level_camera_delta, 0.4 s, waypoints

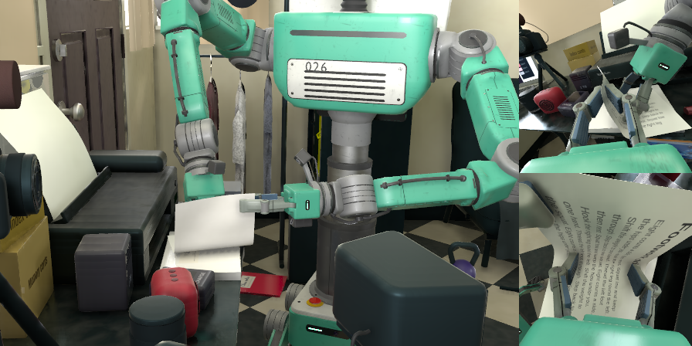R -88 417 1049, 16 77 -62, -97 1 -24, 79. L -25 340 1038, -97 0 -23, -23 8 97, 3. Base. Camera 448, 0 26 97, 100 -1 0

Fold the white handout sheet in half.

R499504502501500501499 L500499499500500500498 B500500500
